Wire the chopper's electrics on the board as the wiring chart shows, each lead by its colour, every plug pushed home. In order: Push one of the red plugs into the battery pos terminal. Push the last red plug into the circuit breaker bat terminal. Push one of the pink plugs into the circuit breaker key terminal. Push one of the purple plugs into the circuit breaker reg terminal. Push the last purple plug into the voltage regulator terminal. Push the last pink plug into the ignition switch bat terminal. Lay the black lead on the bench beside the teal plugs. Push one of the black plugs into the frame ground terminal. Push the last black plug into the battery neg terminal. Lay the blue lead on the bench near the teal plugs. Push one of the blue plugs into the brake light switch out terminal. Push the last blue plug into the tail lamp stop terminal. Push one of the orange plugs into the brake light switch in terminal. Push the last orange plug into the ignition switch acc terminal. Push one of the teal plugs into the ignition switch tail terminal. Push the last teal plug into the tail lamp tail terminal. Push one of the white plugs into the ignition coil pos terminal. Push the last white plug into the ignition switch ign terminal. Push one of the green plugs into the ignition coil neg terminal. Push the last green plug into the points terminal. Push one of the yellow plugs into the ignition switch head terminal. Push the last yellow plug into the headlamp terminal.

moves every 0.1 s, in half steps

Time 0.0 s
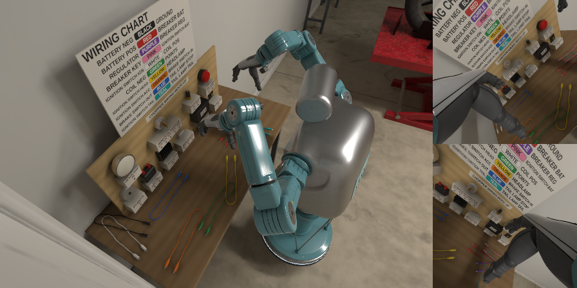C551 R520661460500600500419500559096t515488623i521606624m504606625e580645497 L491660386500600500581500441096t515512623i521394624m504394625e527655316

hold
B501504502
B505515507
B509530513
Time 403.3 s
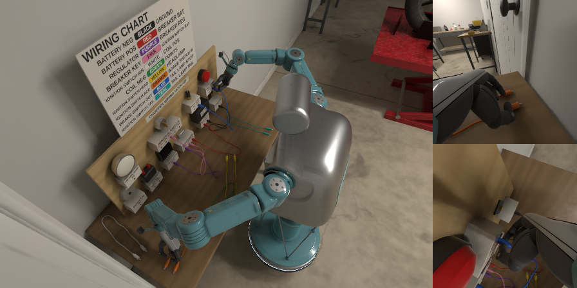C551 R481723527424537446517591538000t518536606i518558609m507545563e585687536 L432773319476582448409500542010t518471607i518435608m507457574e469697323

R504498498t501509495
hold
hold
R501500498
hold
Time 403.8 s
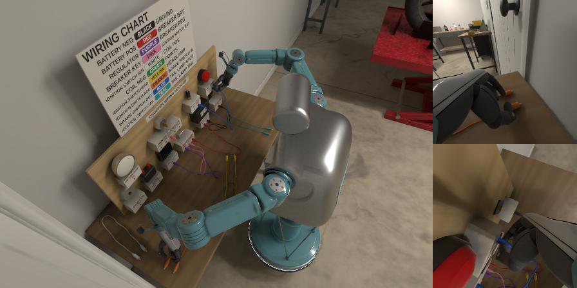C551 R481723527424537446517591538000t518536606i518557608m507545563e585687536 L432773319476582448409500542010t518471607i518435608m507457574e469697323

hold
hold
R500500500
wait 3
Rt500509495i502490494
Rt500504498i501495498
Rt500499500i500499500
Ri500501500
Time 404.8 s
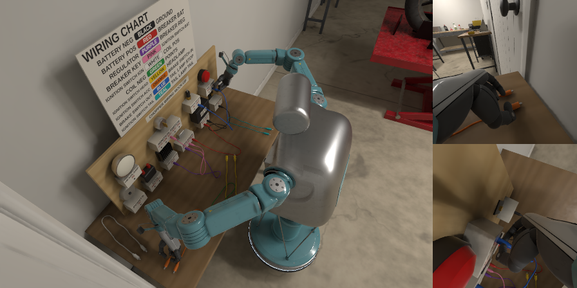C551 R481723527424537446517591538002t518534607i518558609m507545563e585687536 L432773319476582448409500542010t518471607i518435608m507457574e469697323

Rt500499500i500502500
Rt500498500i500502499
Rt500496500i499503500
Rt500493500i499507499m500499505
Rt500496500i499506499m500500506
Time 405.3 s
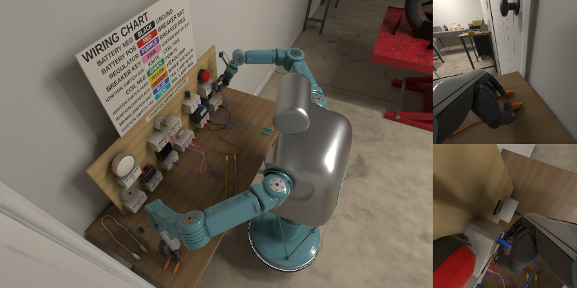C551 R481723527424537446517591538010t518529606i518564608m507544566e585687536 L432773319476582448409500542010t518471607i518435608m507457574e469697323

Ri500503499m500500506
Rm500500506
R511496502
R525492506m499499503
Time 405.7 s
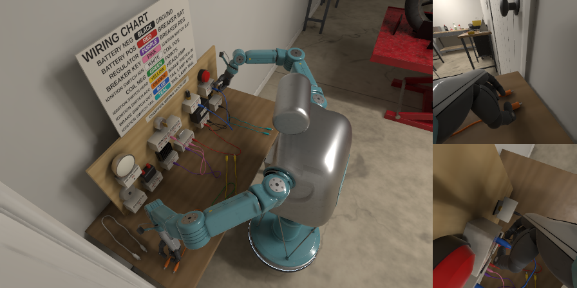C551 R482722527424537446517591538011t518529606i518566607m507544573e586687536 L432773319476582448409500542010t518471607i518435608m507457574e469697323

R539488513501502498500m499500502
R555490518503508499500m500500501
R563496513506516499500
R562504506509526496500
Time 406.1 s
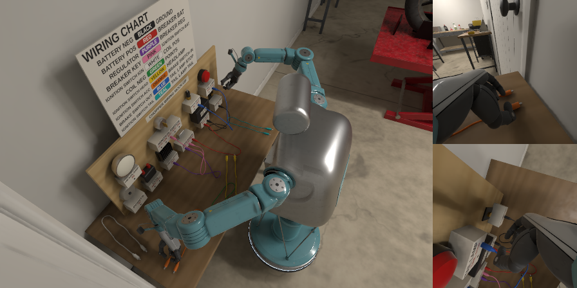C551 R494721530420539454522589539011t518529606i518566607m506544574e597688537 L432773319476582448409500542010t518471607i518435608m507457574e469697323

R558510501510530495500
R555516499510532495500
R553520495512532496500
R550522491512532496500
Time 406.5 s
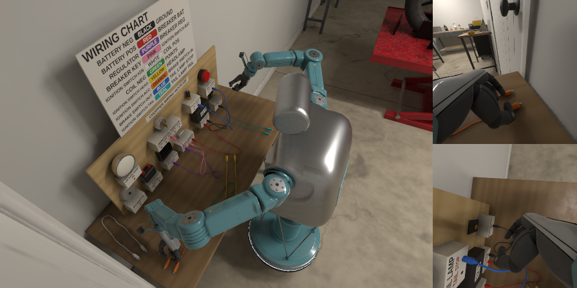C551 R505725531413545478534585540011t518529606i518566607m506544574e608690536 L432773319476582448409500542010t518471607i518435608m507457574e469697323

R549522490510534495500
R546522491510534495500
R543518491509532494500
R540514492503532488500
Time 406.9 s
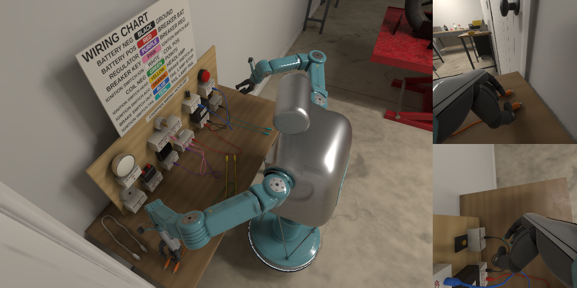C551 R515729530413549502547581536011t518529606i518566607m506544574e613692535 L432773319476582448409500542010t518471607i518435608m507457574e469697323

R538514493498530485500
R533514492497530482500
R533514492497530482500e479486503
R533514492496530481500
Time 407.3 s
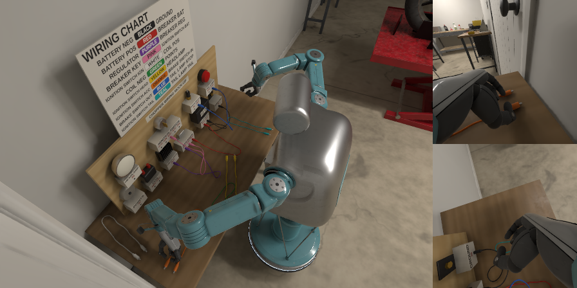C551 R523732529422560520563575522011t518529606i518566607m506544574e610690535 L432773319476582448409500542010t518471607i518435608m507457574e469697323

R535514493494530482500
R536514494496530481500
R535512496497530482500
R532514498497532482500e478486501 Le500498500
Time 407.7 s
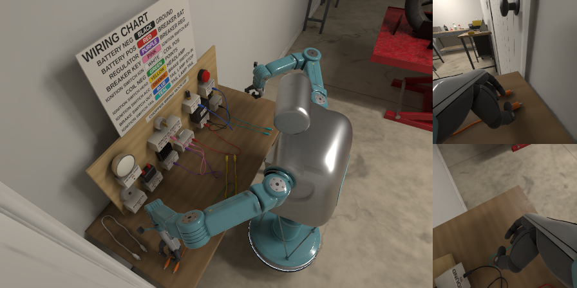C551 R531735528437570534575566505011t518529606i518566607m506544574e606688536 L432773319476582448409500542010t518471607i518435608m507457574e469697324

R530514497496532483500
R529512495496530483500
R530514493496530481500
R529514495496530481500
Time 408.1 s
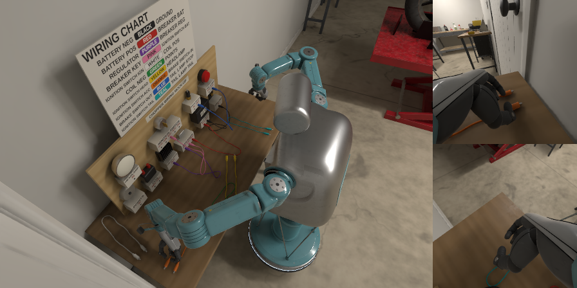C551 R538739528455578544582556485011t518529606i518566607m506544574e601687536 L432773319476582448409500542010t518471607i518435608m507457574e469697324

R528514494497530482500
R528512494496530483500
R526514495496530483500
R526516495497530482500
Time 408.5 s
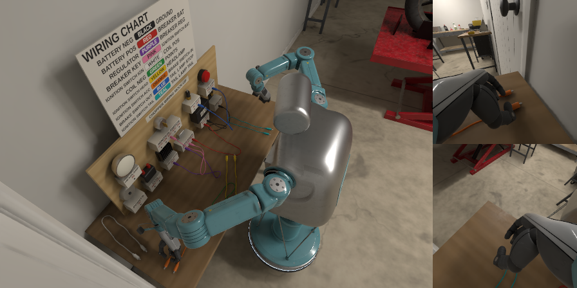C551 R545742527476583550583545465011t518529606i518566607m506544574e598687536 L432773319476582448409500542010t518471607i518435608m507457574e469697324

R525516497496530481500
R525516497494530482500
R523514498496530483500
R521512497497530482500e486498500
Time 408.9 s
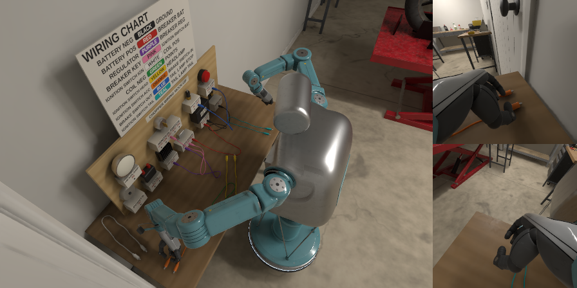C551 R551745526498586550578533446011t518529606i518566607m506544574e595688537 L432773319476582448409500542010t518471607i518435608m507457574e469697324

R519512496497530482500
R519510496496532483500
R519512496496532483500
R518512497496530483500
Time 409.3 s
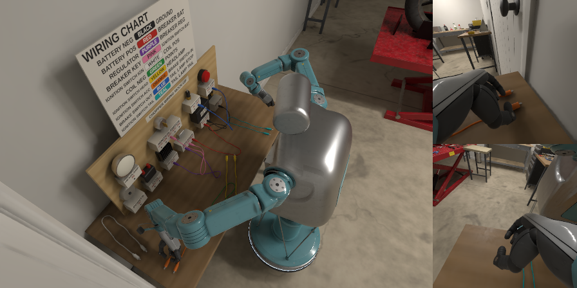C551 R556747525521587546567522429011t518529606i518566607m506544574e593689537 L432773319476582448409500542010t518471607i518435608m507457574e469697323

R515512498497530482500
R514512497497530482500
R512512496496528483500
R511512497497526486500
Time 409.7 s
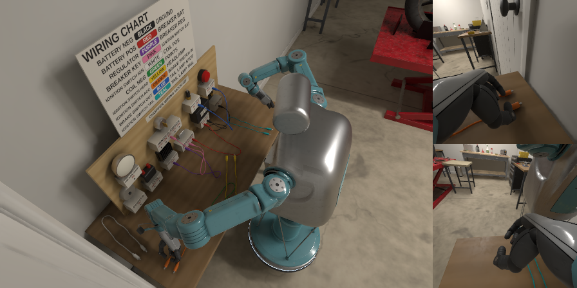C551 R560750524540584537552512416011t518529606i518566607m506544574e591691537 L432773319476582448409500542010t518471607i518435608m507457574e469697323

R508510498497522489500
R506506499498516492500
R504504498499508494500
R503502499499504497500
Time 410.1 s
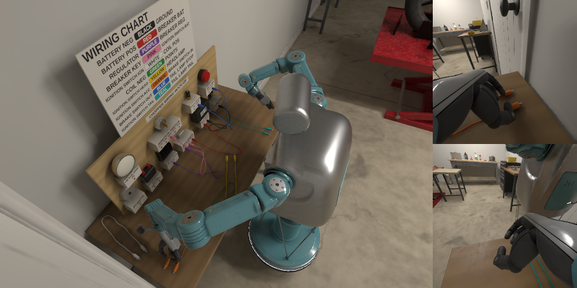C551 R561751524548582532544509411011t518529606i518566607m506544574e590692537 L432773319476582448409500542010t518471607i518435608m507457574e469697323

R500500500
hold
hold
L497502498
L492506495
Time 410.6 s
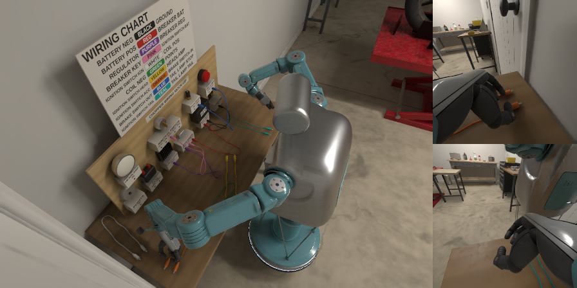C551 R561751524549582531543508410011t518529606i518566607m506544574e590692537 L432773319476582448409500542010t518471607i518435608m507457574e469697324

L488510493500498500500
L487514490500496500500
L487520490500496500500e497522508
L487524490500496500500
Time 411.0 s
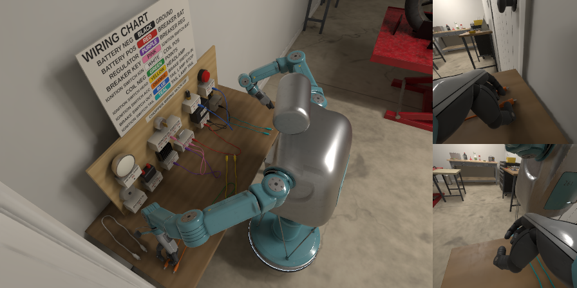C551 R561751524549582531543508410011t518529606i518566607m506544574e590692537 L429776317477582448409500540010t518471607i518435608m507457574e468700325

L494526491500496500500
L498526496
L500522500
L500516500
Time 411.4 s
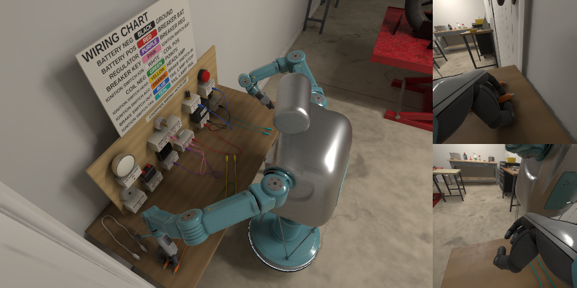C551 R561751524549582531544508410011t518529606i518566607m506544574e590692537 L428781316478582447408500539010t518471607i518435608m507457573e467704328

L500512500m500499502
L499510497500500500500t499500500
L499510497i499500500m499499502
Lm499499503
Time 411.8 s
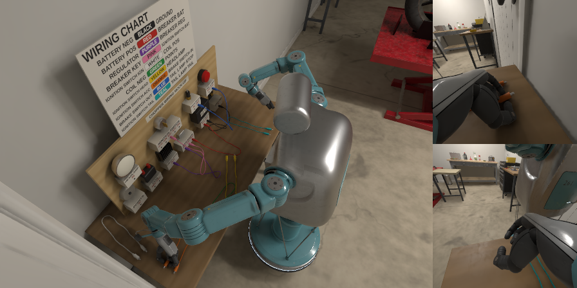C551 R561751524549582531543508410011t518529606i518566607m506544574e590692537 L428781316478582447408500539009t518470606i518436607m506457573e467704328

hold
Lt499495500i500504501m500500502
hold
Li500505500
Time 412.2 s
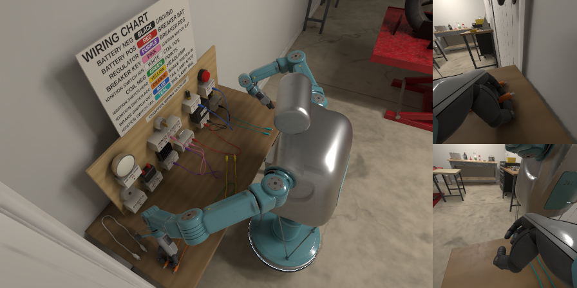C551 R561751524549582531544508410011t518529606i518566607m506544574e590692537 L429781316478582447408500539004t518467606i518438608m506457573e467704328

Li500505500
hold
Lt499499500i500499500
Lt499501500i500501500
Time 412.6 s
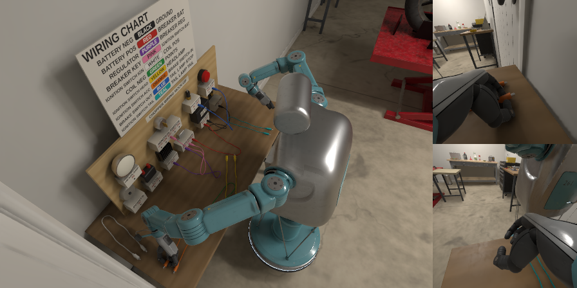C551 R561751524549582531543508410011t518529606i518566607m506544574e590692537 L428782316478582447408500539002t518465606i518440607m506457573e467704328

Lt500499499i501503499m500499500
Lt500496498i501506498m500500497
Lt500495498i501506498
Lt500495498i501506498m500500497
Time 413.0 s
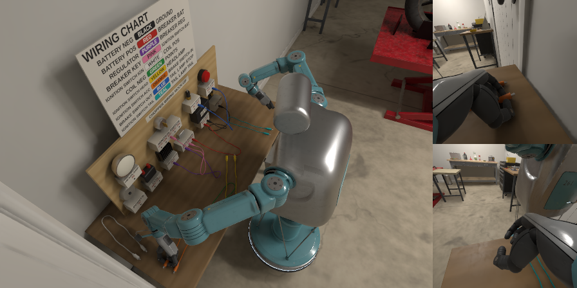C551 R561751524549582531543508410011t518529606i518566607m506544574e590692537 L428782316478582447408500539001t519465605i519442606m506457570e467704328

Lt500495498m500500497
Lm500500497
L499498497t500494498i501506498m500500497
L501482498m500500497
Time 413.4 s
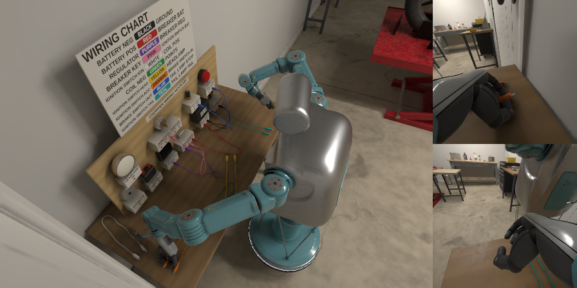C551 R561751524549582531543508410011t518529606i518566607m506544574e590692537 L428782316478582448408500539000t519465605i519442607m506457566e467704328

L501466498503504502500t500493497i501507497m500500497
L501456498508510505500t500495498i500505498m500499498
L502452497514516508500t500497499i499503499
L504452500517520511500
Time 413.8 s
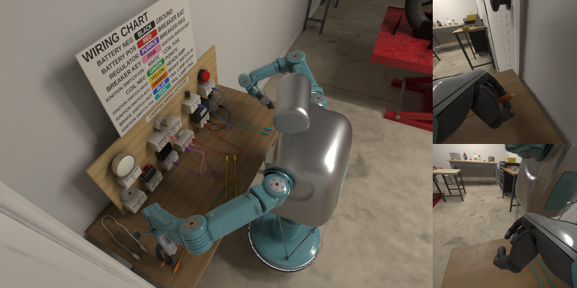C551 R561751524549582531543508410011t518529606i518566607m506544574e590692537 L428772316470585456412493546001t518465606i518442608m506456563e471698320

L507454504520524513500
L505456508521526511500
L504462509521524511500
L504468509520524513500
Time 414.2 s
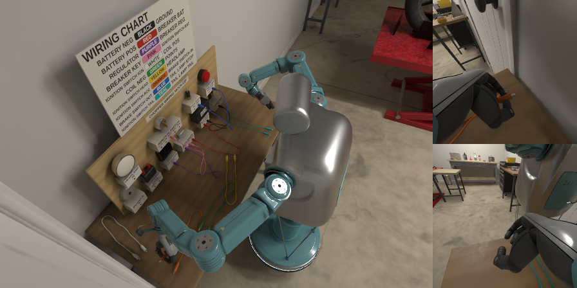C551 R561751524549582531543508410011t518529606i518566607m506544574e590692537 L429763318456587476423477559002t518465606i518442608m506456563e481695306

L503470511520524513500
L504472512521524511500
L506472513521524511500
L508474514520526513500
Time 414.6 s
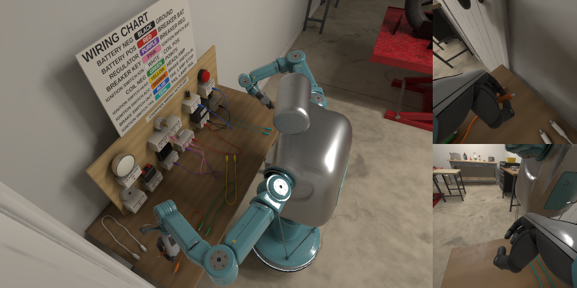C551 R561751524549582531543508410011t518529606i518566607m506544574e590692537 L429758322447585496435463566002t518465606i518442608m506456563e491698296

L508476517520526513500
L507478516520524513500
L507480516521524511500
L507478519521524511500
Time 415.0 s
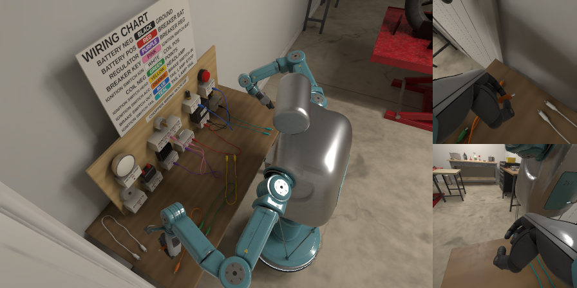C551 R561751524549582531543508410011t518529606i518566607m506544574e590692537 L431752326441578521454445570002t518465606i518442608m506456563e501702290

L509476520523526512500
L507476519522526514500e543534484
Re500496500 L504474519520524513500
L502472520521524511500
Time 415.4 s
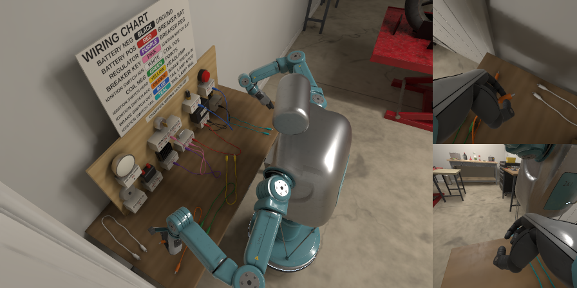C551 R561751524549582531543508410011t518529606i518566607m506544574e590692537 L432746332440567544472431567002t518465606i518442608m506456563e509708287

L503470521521526511500e530524493
L503472521521526511500
L503468521522524514500
L502464520522524514500
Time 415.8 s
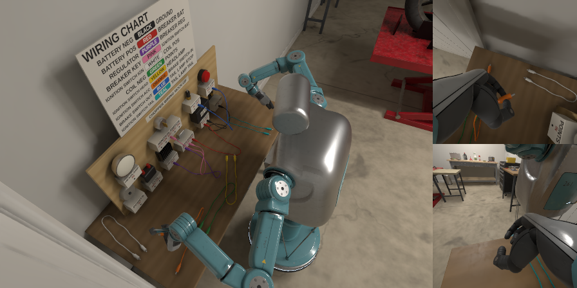C551 R561751524549582531544508410011t518529606i518566607m506544574e590692537 L433739337444553564491420559001t518465606i518442608m506456563e515713285

L503458518521524511500
L502452520521524511500e508518503
L501442522519522512500
L500432523516518512500
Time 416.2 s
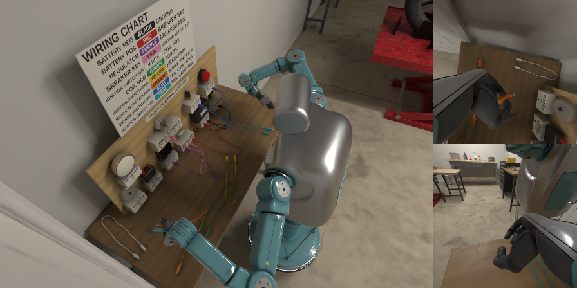C551 R561751524549582531544508410011t518529606i518566607m506544574e590691537 L434727342452539579507412547001t518465606i518442608m506456563e517716285

L499426525513516510500
L498424527513514510500e475490506
L495424523511514509500
L493422522511514509500
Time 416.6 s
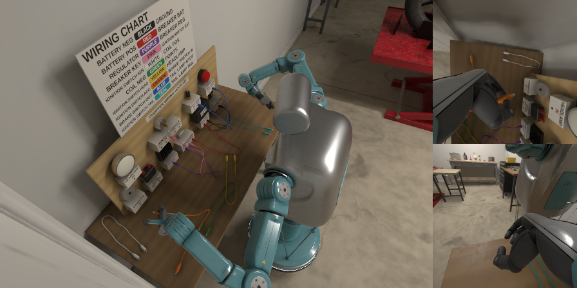C551 R561751524549582531544508410011t518529606i518566607m506544574e590691537 L433710347459528587518409538001t518465606i518442608m506456563e512713286

L493424522511512509500
L494424525511512509500
L496424526511512509500
L500424526511512509500
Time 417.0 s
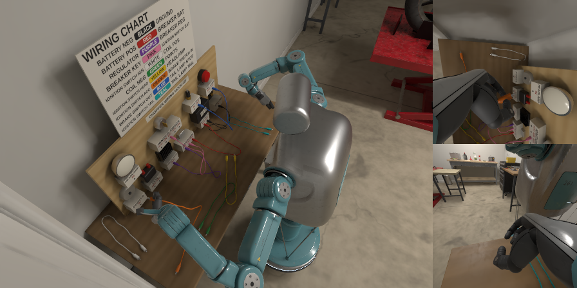C551 R561751524549582531544508410011t518529606i518566607m506544574e590691537 L432694353465519592527408529001t518465606i518442608m506456563e506707288

L501422524511512509500
L501420522509512508500
L502420523509512508500
L506420525511512509500t501497499i501504498
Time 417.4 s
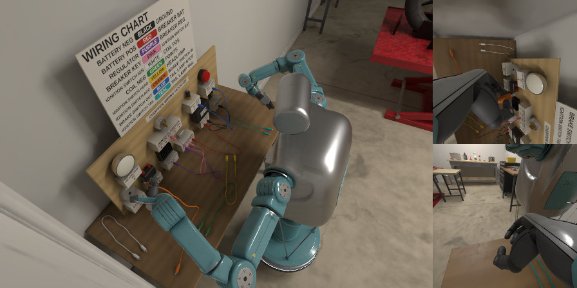C551 R561751524549582531544508410011t518529606i518566607m506544574e590691537 L433679357472512595533408521001t518465606i518442608m506456563e501700290

L510420525512510507500
L514422527511508505500
L518426528512506500500
L525430525513504498500
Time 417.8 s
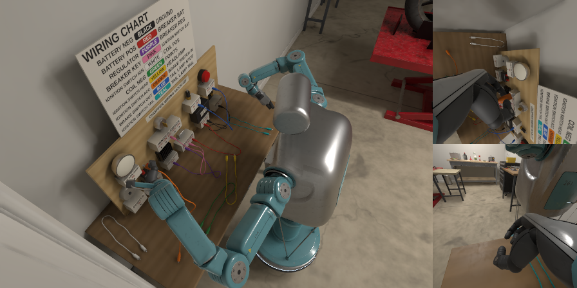C551 R561751524549582531544508410011t518529606i518566607m506544574e590691537 L437660364478502598537408511002t518465606i519442608m506456563e496692293

L528432522511504497500
L532432525511504497500
L535430527511502497500
L540432527511502497500
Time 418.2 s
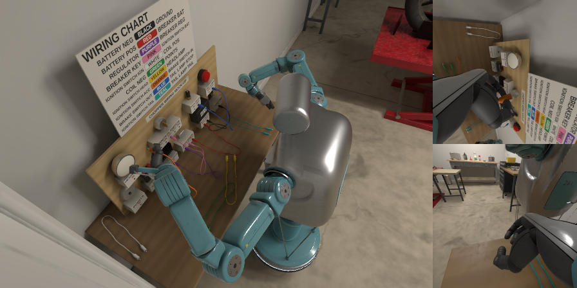C551 R561751524549582531544508410011t518529606i518566607m506544574e590691537 L444645369480495598535407503002t518465606i519442608m506456563e493685297

L542434526510502499500
L544438525510504499500
L545440526511504497500e484472523
L545442526509504496500
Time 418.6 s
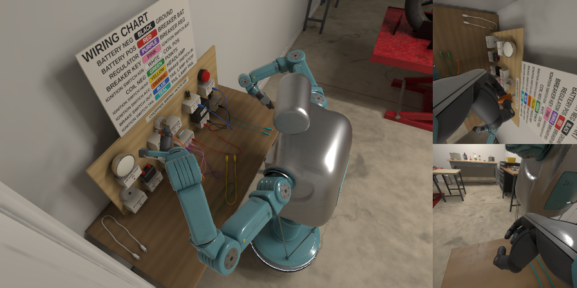C551 R561751524549582531544508410011t518529606i518566607m506544574e590691537 L454632374482488598534406495002t518466606i519442608m506456563e490678301

L545446526509502496500
L547448522508502498500
L541458518507502500500e492476521
L528468512506502499500
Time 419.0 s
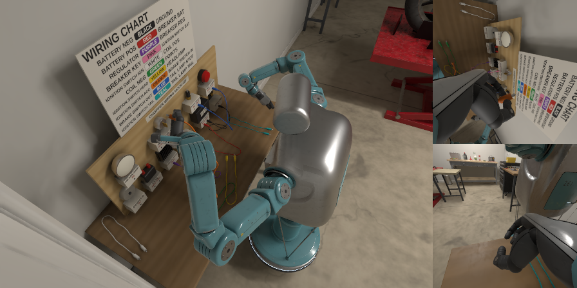C551 R561751524549582531543508410011t518529606i518566607m506544574e590692537 L463622379483483597533406490002t518466606i519442608m506456563e488672305

L514482508
hold
L502498501
hold
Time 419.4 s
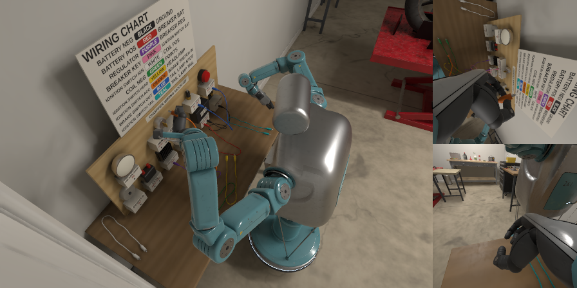C551 R561751524549582531543508410011t518529606i518566607m506544574e590692537 L464620380483483597532406489002t518466606i519442608m506456563e488671307

hold
hold
hold
hold
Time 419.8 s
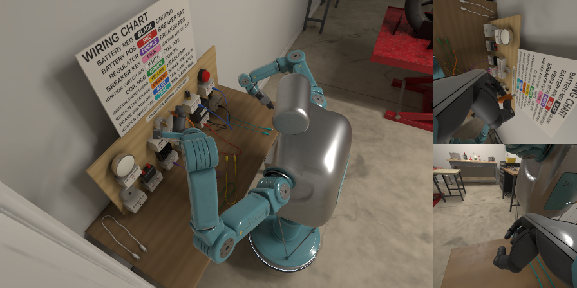C551 R561751524549582531543508410011t518529606i518566607m506544574e590692537 L464620380483483597532406489002t518466606i519442608m506456563e487671307

hold
hold
hold
hold
